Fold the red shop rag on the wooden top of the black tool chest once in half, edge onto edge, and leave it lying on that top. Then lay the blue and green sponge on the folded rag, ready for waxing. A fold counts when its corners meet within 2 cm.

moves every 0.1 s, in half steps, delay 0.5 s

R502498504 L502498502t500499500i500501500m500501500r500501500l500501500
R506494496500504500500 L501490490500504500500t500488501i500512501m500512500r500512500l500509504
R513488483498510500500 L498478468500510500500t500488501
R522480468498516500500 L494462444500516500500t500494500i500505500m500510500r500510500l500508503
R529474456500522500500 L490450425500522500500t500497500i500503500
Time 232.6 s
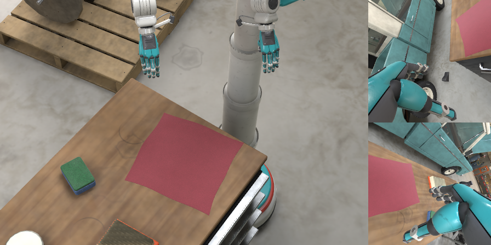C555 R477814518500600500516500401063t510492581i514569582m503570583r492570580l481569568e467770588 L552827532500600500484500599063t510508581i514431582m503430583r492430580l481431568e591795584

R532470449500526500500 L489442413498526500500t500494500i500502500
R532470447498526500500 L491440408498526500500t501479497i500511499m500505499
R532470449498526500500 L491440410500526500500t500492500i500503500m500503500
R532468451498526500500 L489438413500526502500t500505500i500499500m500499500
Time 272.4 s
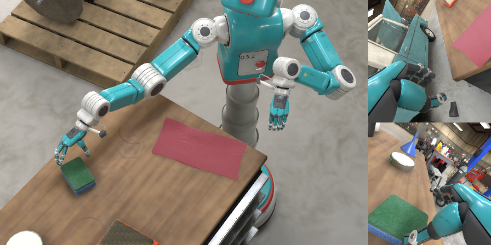C555 R420861473498590456414476456063t510487579i514574580m503574581r492573579l482569567e471851535 L559858500495598483522518596026t510487582i514451583m503451583r491451580l482450572e610854534

Ri500502497r500501499
Ri500502497
Ri500502497
Ri500501498l500501499
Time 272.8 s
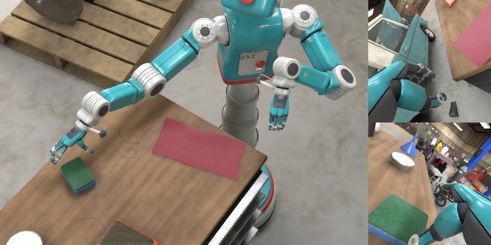C555 R420861473498590456414476456063t510476570i514586573m503587571r492587570l480581557e471851535 L559858500495598483522518596026t510487582i514451583m503451583r491451580l482450572e610854534

Ri500501498
Ri500501498
Ri501502497
Ri501502497
Ri500502497
Ri500502497
Ri500502497
Ri500502497
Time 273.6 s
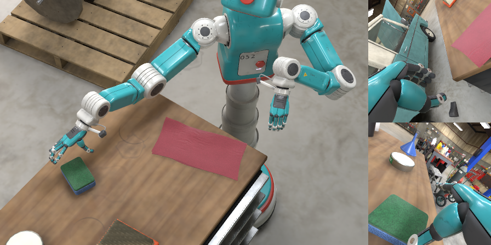C555 R420861473498590456414476456063t510475570i513586573m503587571r491588568l479583554e471851535 L559858500495598483522518596026t510487582i514451583m503451583r491451580l482450572e610854534

Ri500502497
Ri500502497
Ri500502497
Ri500501497
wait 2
R504500504i501499500m500499501r500499501l500499502
R504506502t500504504i500496504m500495504r500495504l501496505
R504514500i500496504
R504516500i500496504m500495504r500495504l501496505
R504516500t500502502i500495504m500495504r500495504l501496504
R504518500498500498500t500502501
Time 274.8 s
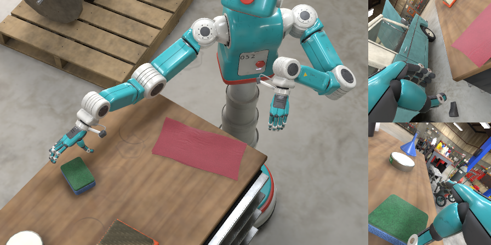C555 R420861473498590456414476456063t510475570i513587570m503587571r491588568l479583554e471851535 L559858500495598483522518596026t510487582i514451583m503451583r491451580l482450572e610854534

R504520500i500496502m500499501r500497502
R504522502t500503501i500496501m500497500
R504522504t500501501i500499500m500499500
R504524504t500501501i500499500
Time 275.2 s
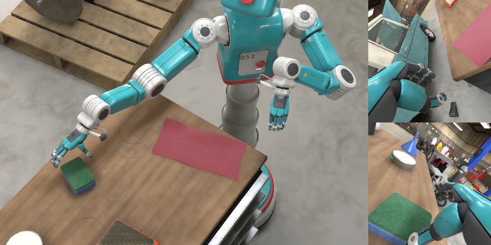C555 R420864471498590456414476456063t510479574i514582575m503581576r492582573l481578560e471851534 L559858500495598483522518596026t510487582i514451583m503451583r491451580l482450572e610854534

R504526504t500505502i500498501m500499501
R504530506t500501500i500501499m500501500
R504526506t499500500i500502499
R506514506
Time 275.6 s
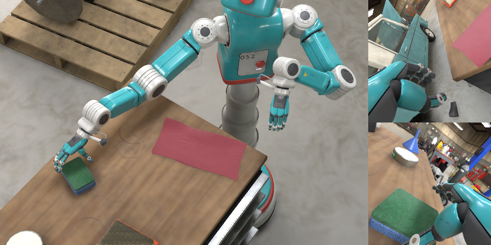C555 R420869471498589455413476456063t510482576i514577577m503578577r492579575l481576562e472852534 L559858500495598483522518596026t510487582i514451583m503451583r491451580l482450572e610854534

R506504506t500499500
hold
Rt500503502i500495503m500494504r500494504l500495504
Rt500512506i500489506m500488505r500488505l500490507
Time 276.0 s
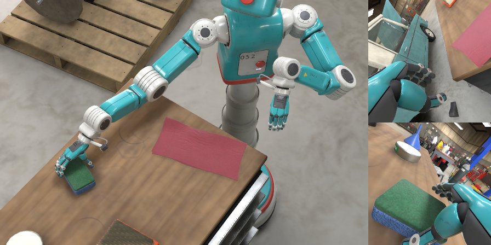C555 R420875470498589455413476456063t510484576i514577577m503579578r492579575l481576562e472854534 L559858500495598483522518596026t510487582i514451583m503451583r491451580l482450572e610854534

Rm500487504r500488504
Ri500489504m500488502r500489502
Rt500505501i500494501m500495500
Ri500494501m500496501
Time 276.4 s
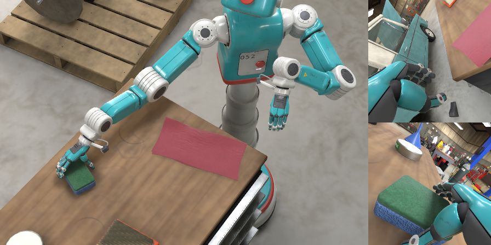C555 R420876470498589455413476456063t510484577i514578577m503578578r492578576l481576562e472855534 L559858500495598483522518596026t510487582i514451583m503451583r491451580l482450572e610854534

Ri500497500m500497500
Rt500506500
Rt500508502i500497501r500494500l501493503
Rt500514502i500494501m500496500r500493500l501492504
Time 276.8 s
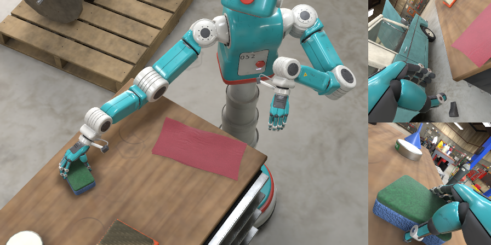C555 R420876470498589455413476456062t510493582i514566583m503565582r492565580l481567568e472855534 L559858500495598483522518596026t510487582i514451583m503451583r491451580l482450572e610854534

R504496506t500519501i500490500m500494500r500493500
R504486506i500491500
R504474506l500497501
R504462506t499511500m500497500r500495500l500496501
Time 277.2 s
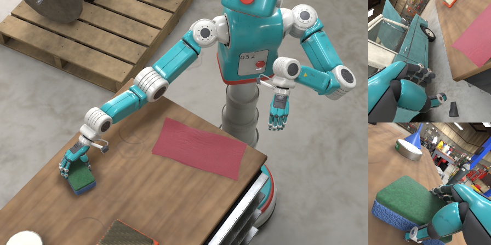C555 R420876470498589455413476456058t510495581i514564583m503563582r492564580l481566569e472855534 L559858500495598483522518596026t510487582i514451583m503451583r491451580l482450572e610854534

R504456506t499507500i500496500r500495500l500495500
R504458506t499505500i500497500r500495500
R502466506t499503500i500498500m500499500
R502480506t499503500i500499500
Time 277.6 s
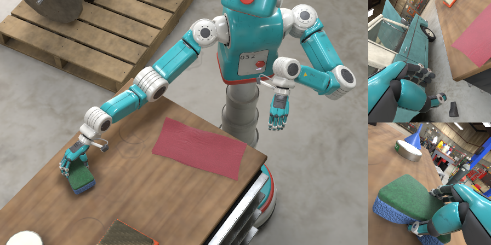C555 R420874470499589455413476456046t511503583i513559583m503560582r492560580l482560572e472855534 L559858500495598483522518596026t510487582i514451583m503451583r491451580l482450572e610854534

Rt499503500
hold
Rt499504500i500499500
R504496506t499504500 L500496504
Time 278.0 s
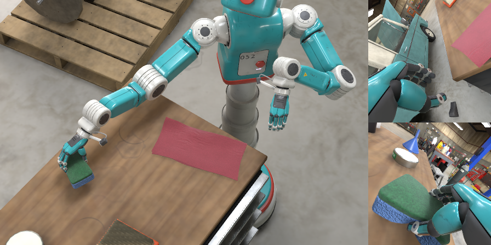C555 R420866470498589455413476456047t511501582i513558583m503559583r491557580l481556572e472851534 L559858500495598483522518596026t510487582i514451583m503451583r491451580l482450572e610854534

R504488506e502484498 L500488504e492498499
R504472506e502468498 L502474504e488488501
R504456506e502454498 L502458504e486476501
R504446506e504446496 L502446504e484468499
R504448506e504446496 L502448502e486464499
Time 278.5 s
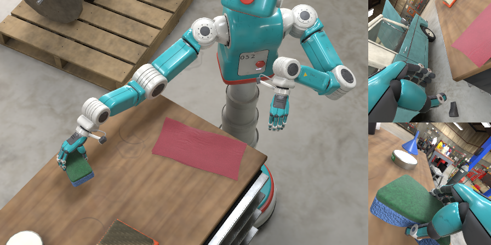C555 R420865470498589455413476456051t511498582i513560583m503559583r491557580l481556571e472850533 L559858500495598483522518596026t510487582i514451583m503451583r491451580l482450572e610854534

R506456506m500500501e504450498 L502456502e490466501
R506458506e502452498 L502460504e490468503
R504458506e502450498 L502458504e488468503
R504466506i501499500m500500499e502454498 L502466504e490472505
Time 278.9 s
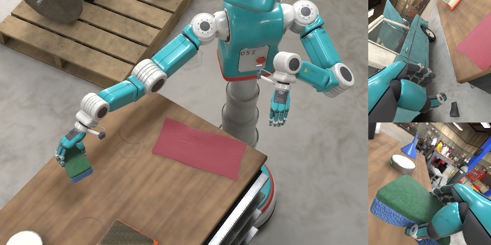C555 R420858470498589455413476456051t512498582i513560583m503559583r491557580l481556572e472845534 L559852500495598483521518596026t510487582i514451583m503451583r491451580l482450572e608852534

R504480506e502468500 L502482502e492486507
Le492498505
hold
hold
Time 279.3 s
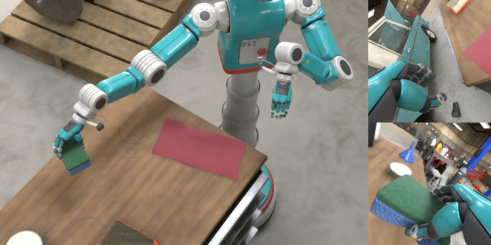C555 R420847470498589455413476456051t512498582i513560583m503559583r491557580l481556571e472832533 L559841500495598483522518596026t510487582i514451583m503451583r491451580l482450572e605843535

hold
R527502512500494500500
R552508518500486500500
R576514524500480500500
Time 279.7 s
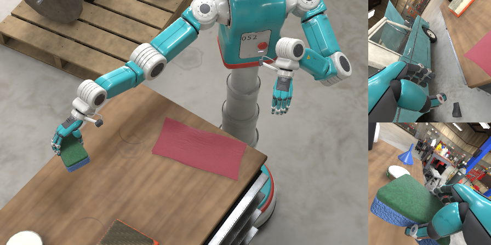C555 R420845470498589455413476456052t512498582i514561583m503560582r491557580l481556571e472828534 L559839500495598483522518596026t510487582i514451583m503451583r491451580l482450572e604841536

R593516529500476500500
R601518530500474500500 L502498504
R601518530500472500500
R601520530500472500500
R600520528500472500500
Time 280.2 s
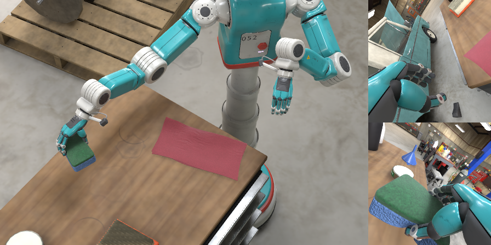C555 R425846471501589455416476452052t512498582i514561583m503560582r491557580l481556571e472836536 L559839500495598483522518596026t510487582i514451583m503451583r491451580l482450572e604841536

R600518528500472500500
R598518529500472500500
R598520529500472500500
R598520527500474500500
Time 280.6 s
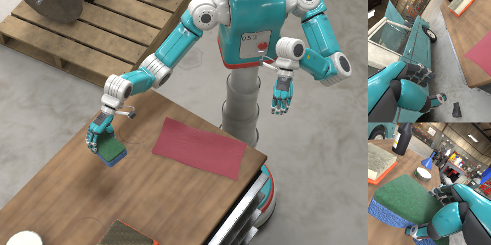C555 R447851478510589456427476435052t512498582i514561582m503560582r491557580l481556571e478855546 L559839500495598483522518596026t510487582i514451583m503451583r491451580l482450572e604841536

R600520526500474500500e538528521
R598520529500472500500e538526521
R594518527500474500500
R588518525500476500500
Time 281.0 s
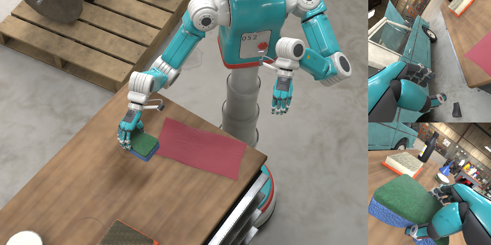C555 R466855482517590459440476424052t512498582i514561582m503560582r491557580l481556571e483861551 L559839500495598483522518596026t510487582i514451583m503451583r491451580l482450572e604841536

R574518522500480500500
R558520518500484500500
R537526511500490500500
R523532508500494500500
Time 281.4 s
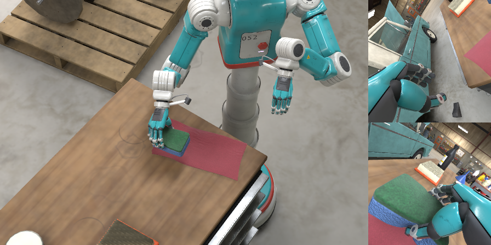C555 R489860488525590464458476412052t512498582i514561582m503560582r491557580l481556571e492869558 L559839500495598483522518596026t510487582i514451583m503451583r491451580l482450572e604841536

R510534505500496500500
R504532504
R500530502
R500526502
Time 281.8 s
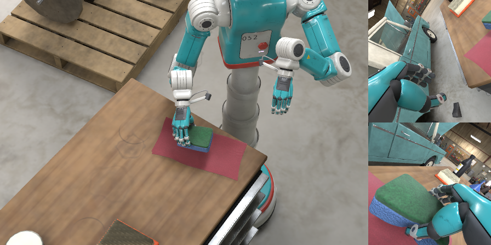C555 R504865492530590467470476408052t512498582i514561582m503560582r491557580l481556571e497871563 L559839500495598483522518596026t510487582i514451583m503451583r491451580l482450572e604841536

R500516502
hold
hold
hold
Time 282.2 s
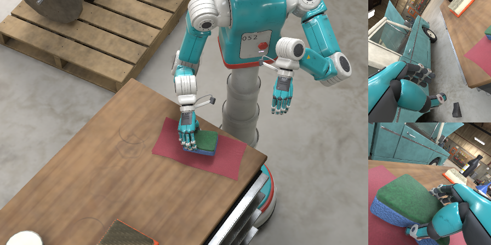C555 R506871493530590468472476407052t512498582i514561582m503560582r491557580l481556571e498872567 L559839500495598483522518596026t510487582i514451583m503451583r491451580l482450572e604841536

hold
hold
R498498502
R498498500
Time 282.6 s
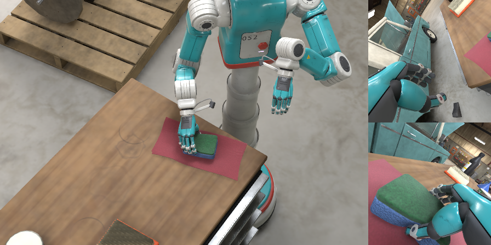C555 R505875493531590468472476407052t512498582i514561582m503560582r491557580l481556571e499872569 L559839500495598483522518596026t510487582i514451583m503451583r491451580l482450572e604841536

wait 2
Rt498504500
Rt498501500i500501500m500502500r500501500l500502500
Rt498493499i500509498m500510499r500511499l500511496
Rt497487496i500516495m500517496r501517497l500515494
Rt498487495i500515495m500516495r501516496l500515492
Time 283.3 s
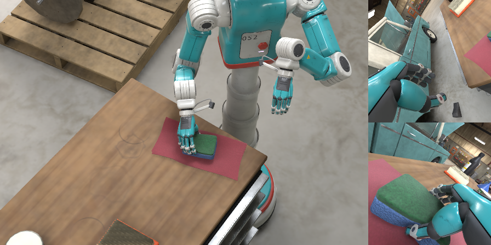C555 R505875492531590468472476407052t512498582i514561582m503560582r491557580l481556571e498872568 L559839500495598483522518596026t510487582i514451583m503451583r491451580l482450572e604841536

Rt499491495r500513495l501511493
Rt500496498r500507497
Rt501499499
hold
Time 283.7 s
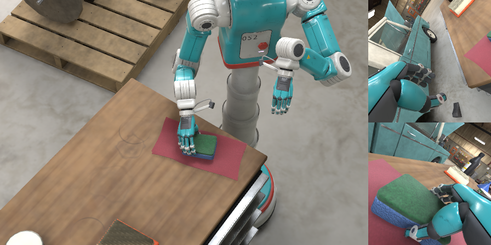C555 R505875492531590468472476407062t511494581i514566582m503565582r491564580l481563570e498872568 L559839500495598483522518596026t510487582i514451583m503451583r491451580l482450572e604841536

R500486504
R500470504
R500458502
R500452502
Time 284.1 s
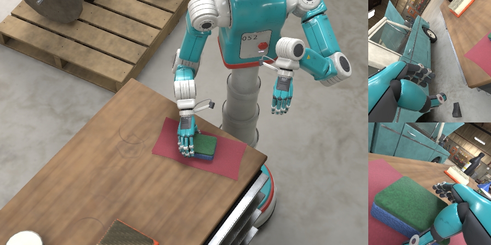C555 R505875492531590468472476407063t509483577i514578577m503579578r492579575l482576562e498872568 L559839500495598483522518596026t510487582i514451583m503451583r491451580l482450572e604841536

R498450502
R494450502
R486454499
R476458498
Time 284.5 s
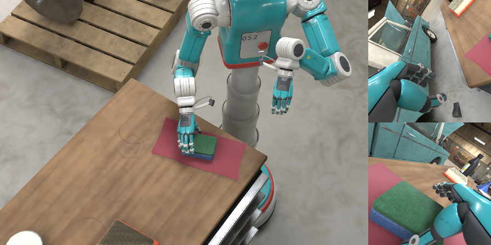C555 R505870492531590468472476407063t510484576i514578577m503579577r492579575l482577561e497872566 L559839500495598483522518596026t510487582i514451583m503451583r491451580l482450572e604841536

R466462499
R462464497
R464466497
R466470497
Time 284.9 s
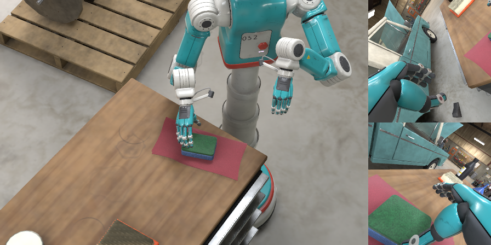C555 R503860492530590468472476407063t510484576i514578577m503579577r492579575l482577561e494869559 L559839500495598483522518596026t510487582i514451583m503451583r491451580l482450572e604841536

R478480500
hold
hold
hold
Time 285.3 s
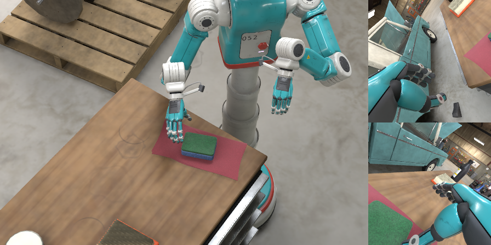C555 R496852491531590468472476407063t510484576i514578577m503579577r492579575l482577561e489866554 L559839500495598483522518596026t510487582i514451583m503451583r491451580l482450572e604841536

hold
hold
hold
R502500502
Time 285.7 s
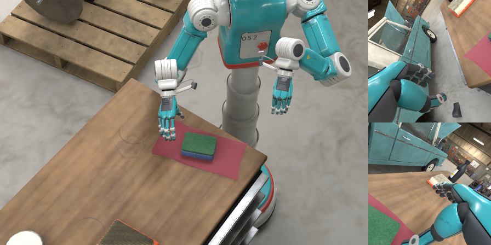C555 R492850490531590468472476407063t510484576i514578577m503579577r492579575l482577562e487864552 L559839500495598483522518596026t510487582i514451583m503451583r491451580l482450572e604841536

hold
hold
hold
hold
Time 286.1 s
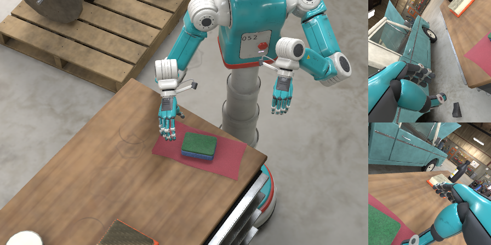C555 R493850490531590468472476407063t510484576i514578577m503579577r492579575l482576562e487864552 L559839500495598483522518596026t510487582i514451583m503451583r491451580l482450572e604841536

hold
hold
hold
hold
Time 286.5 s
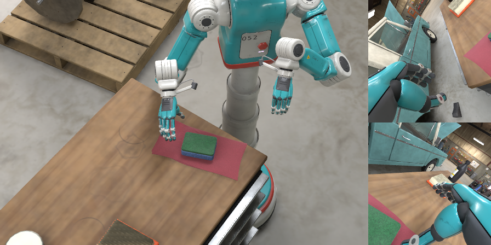C555 R493850490531590468472476407063t510484576i514578577m503579577r492579575l482576562e487864552 L559839500495598483522518596026t510487582i514451583m503451583r491451580l482450572e604841536

done
